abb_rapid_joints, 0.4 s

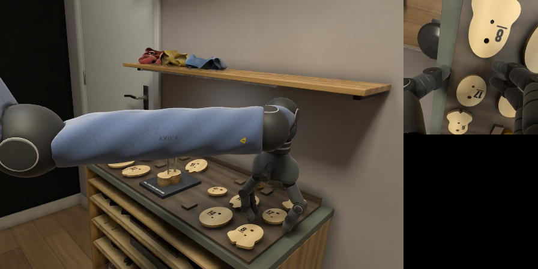R joints 29 20 42 62 -45 -97 -86, 746 -765 47, 2 -1 -100, 9 100 -1, 68, tips 0 -46 176, 15 44 178, -15 45 178. Torso joints 946. Base. Camera 103 -923 441, 83 47 -28, 50 -86 4
MoveAbsJ [29.1,20.4,41.8,61.9,-45.2,-97.4,-85.6], vmax, fine, tool0;
g_MoveTo 68.5;
Set_thumb [0.0,-46.4,176.5];
Set_index [15.2,44.4,177.6];
Set_middle [-15.2,44.8,178.2];
Set_torso [945.8];
Set_base [0.0,0.0,0.0];

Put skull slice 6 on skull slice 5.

MoveAbsJ [29.0,20.1,42.2,62.5,-45.4,-97.8,-85.7], vmax, fine, tool0;
g_MoveTo 69.1;
Set_thumb [0.0,-46.1,176.5];
Set_index [15.2,44.7,177.6];
Set_middle [-15.2,45.4,178.2];
Set_base [80.6,-21.1,0.0];
